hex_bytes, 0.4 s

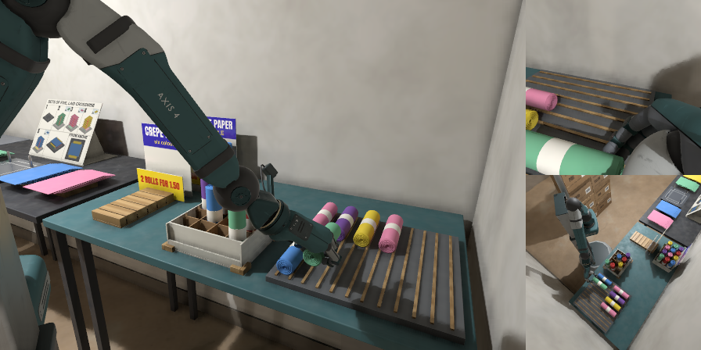R 105 362 587, 20 79 58, 88 11 -46, 33, tips 15 23 124, 21 69 125, 4 71 125. Base. Camera 432, 0 32 95, 100 0 0

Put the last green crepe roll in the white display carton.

89E75874F80E790717CF8800800800800800800800800800800800800
